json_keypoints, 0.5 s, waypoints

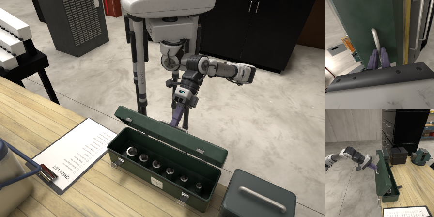R 700 -133 182, 52 -52 -68, -48 48 -74, 10. Camera 1175 -299 703, -72 19 -67, 25 97 0
{"arm": {"points": [637.2, -70.0, 263.6, 706.8, -139.6, 193.3, 692.5, -125.5, 171.5]}}

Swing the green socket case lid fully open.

{"arm": {"points": [600.9, -32.6, 222.0, 674.3, -105.9, 160.9, 666.2, -97.7, 144.5]}}
